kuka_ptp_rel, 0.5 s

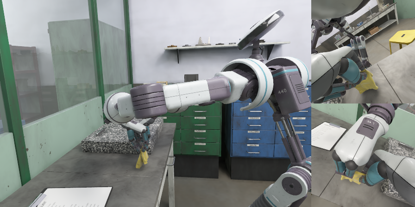R joints 96 -18 -88 84 56 -72 64, 441 511 940, -29 3 -96, 70 69 -19, 0, tips 21 47 154, 25 68 156, 9 56 78. L joints 46 89 -37 101 124 -105 -123, 395 556 956, -15 -8 -98, 71 68 -17, 0, tips 22 -48 151, 25 -70 153, 9 -56 78. Torso joints 473. Camera -533 1104 1401, 80 -56 -19, -58 -81 -4

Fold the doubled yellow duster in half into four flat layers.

R: PTP_REL {A1 -0.26, A2 3.45, A3 -0.95, A4 11.16, A5 0.09, A6 -4.85, A7 7.16}
L: PTP_REL {A1 -2.80, A2 7.25, A3 -4.20, A4 9.92, A5 5.60, A6 8.23, A7 -0.06}
